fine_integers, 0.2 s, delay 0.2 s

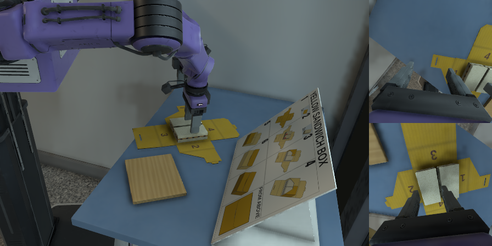R 478 5 60, -1 13 -99, -19 97 13, 56. L 471 228 83, 0 1 -100, 19 -98 -1, 83. Base. Camera 349 -844 592, 10 84 -53, 99 -9 5
47825,502,5968,-3030,31172,2054,5557,47092,22751,8321,-31203,-2971,-60,8272,0,0,0

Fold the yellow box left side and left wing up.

47151,617,5937,-3037,30990,1977,8357,47007,23005,7712,-31204,-2973,-61,4272,1,1,-5
